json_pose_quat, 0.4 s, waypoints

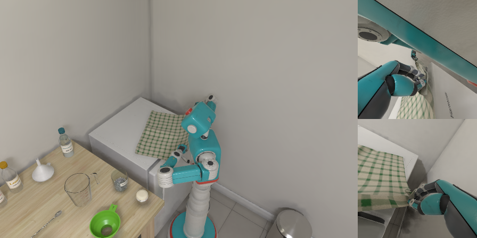R -57 -506 93, 42 20 -88, 52 -85 6, 1, tips 12 27 82, 14 38 82, 3 37 81, -9 34 81, -18 35 72. L 94 -131 99, -31 -45 -84, 47 70 -54, 0, tips 13 -28 81, 14 -39 83, 3 -35 82, -9 -31 81, -18 -33 72. Camera 400 939 1322, -17 -73 -66, -98 18 5
{"right": {"position": [-0.057, -0.506, 0.093], "rotation": [0.039, -0.932, -0.270, -0.239], "gripper": 0.001, "thumb": [0.012, 0.027, 0.082], "index": [0.014, 0.038, 0.082], "middle": [0.003, 0.037, 0.081], "ring": [-0.009, 0.034, 0.081], "little": [-0.018, 0.035, 0.072]}, "left": {"position": [0.094, -0.131, 0.099], "rotation": [0.088, -0.280, -0.917, 0.270], "gripper": 0.000, "thumb": [0.013, -0.028, 0.081], "index": [0.014, -0.039, 0.083], "middle": [0.003, -0.035, 0.082], "ring": [-0.009, -0.031, 0.081], "little": [-0.018, -0.033, 0.072]}}

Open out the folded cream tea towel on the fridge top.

{"right": {"position": [-0.067, -0.503, 0.070], "gripper": 0.000, "thumb": [0.011, 0.036, 0.078], "index": [0.014, 0.033, 0.080], "ring": [-0.009, 0.035, 0.081]}, "left": {"position": [0.087, -0.129, 0.084], "rotation": [0.088, -0.280, -0.917, 0.271], "thumb": [0.011, -0.035, 0.078], "index": [0.014, -0.031, 0.080], "middle": [0.003, -0.034, 0.081], "ring": [-0.009, -0.032, 0.080]}}
